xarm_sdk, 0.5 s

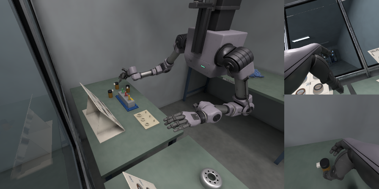R 462 -637 115, 62 -17 -77, -27 -96 -1, 62, tips 15 8 124, 24 85 125, 5 85 125, -11 40 66, -27 38 59. L 411 263 280, 78 -24 -58, -62 -22 -75, 96, tips 15 12 123, 26 -105 124, 5 -106 125, -16 -106 122, -40 -102 103. Base. Camera 730 685 786, -31 -78 -54, -93 37 0
right.set_servo_cartesian([462.3, -636.9, 115.0, -179.6, -40.0, -15.9])
right.set_gripper_position(547)
right.move_thumb(14.8, 8.3, 124.2)
right.move_index(23.9, 84.8, 125.1)
right.move_middle(5.0, 85.4, 125.3)
right.move_ring(-11.3, 40.0, 65.6)
right.move_little(-27.1, 37.7, 59.1)
left.set_servo_cartesian([410.9, 262.5, 279.7, -127.4, -18.7, -93.0])
left.set_gripper_position(850)
left.move_thumb(15.0, 12.0, 123.1)
left.move_index(25.9, -105.4, 124.4)
left.move_middle(5.0, -106.2, 125.3)
left.move_ring(-16.1, -106.3, 121.7)
left.move_little(-39.7, -102.0, 103.2)
base.move(0.0, 0.0, 0.0)

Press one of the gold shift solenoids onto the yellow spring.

right.set_servo_cartesian([449.9, -638.0, 100.4, -180.2, -37.9, -26.2])
right.set_gripper_position(548)
right.move_thumb(14.9, 7.9, 124.3)
right.move_index(23.9, 85.0, 125.1)
right.move_middle(5.0, 85.0, 125.3)
right.move_ring(-11.5, 40.0, 65.7)
right.move_little(-27.4, 37.8, 58.7)
left.set_servo_cartesian([411.1, 262.7, 279.9, -127.4, -18.7, -93.0])
base.move(0.0, 0.1, 0.0)
